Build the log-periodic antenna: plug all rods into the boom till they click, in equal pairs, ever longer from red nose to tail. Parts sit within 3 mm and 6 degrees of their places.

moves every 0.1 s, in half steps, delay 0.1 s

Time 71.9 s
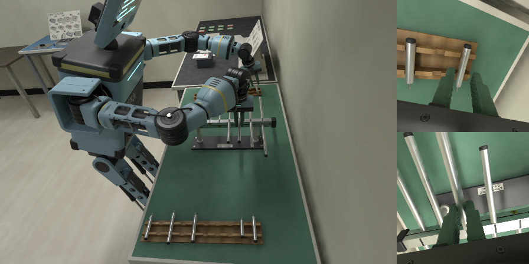C538 R525665464500600500401500512010e466619415 L562691594526597500597474498024e475620611

R501504502 L500502500
R500520500 L503514501
R498540501 L507526500
R501552502 L510534500
R502552503 L509534499
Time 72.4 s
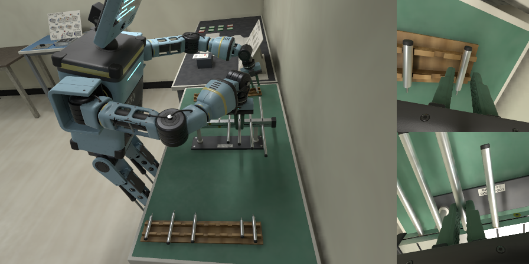C538 R525669464500600500401500512010e466622415 L563694594526597500597474498024e476622609

R502538506 L507526500
R500524507 L506518501500500500476
R500512507 L503508501
R500506507
R502500511
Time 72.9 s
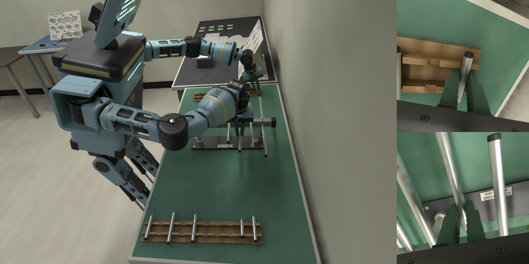C538 R525679466500600500401500512010e466626417 L565700594526597499597474498011e477625605

R502500513
R501500516
R502500518
R503502522
R503502515
